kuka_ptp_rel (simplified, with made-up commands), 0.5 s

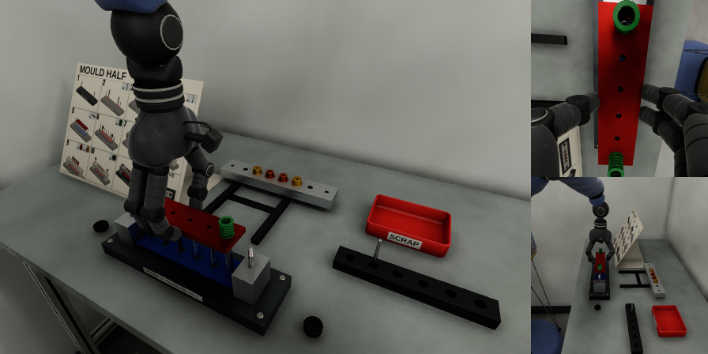R joints 125 33 -116 129 -68 20 2, 581 -122 129, -3 0 -100, -100 0 3, 46, tips 0 -35 177, 15 34 178, -15 34 178. Torso joints 605. Base. Camera 319 -420 435, 74 40 -54, 47 -88 -1

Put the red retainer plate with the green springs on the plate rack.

PTP_REL {A1 0.89, A2 0.23, A3 0.68, A4 -0.26, A5 -0.68, A6 1.38, A7 -0.32}
GRIP(30.5)
